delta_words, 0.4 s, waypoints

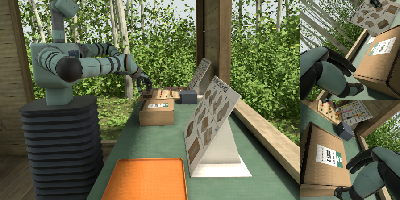R -40 242 1193, 11 98 14, 63 -18 76, 40, tips 12 13 104, 18 66 105, 4 66 105. L -66 262 1516, 32 91 -27, -70 42 58, 24, tips 13 -21 105, 18 -57 105, 4 -57 105. Base. Camera 434, -1 24 97, 100 6 0

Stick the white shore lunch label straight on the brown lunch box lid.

done
